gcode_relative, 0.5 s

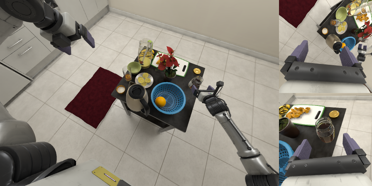R 674 -194 91, 81 38 -45, 43 -90 0, 94. L 401 386 407, 29 -4 -95, 56 -80 21, 94. Camera 214 28 686, 37 19 -91, 46 -89 0

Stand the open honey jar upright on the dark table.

T1 G91 G1 X-36.6 Y-14.7 Z65.5
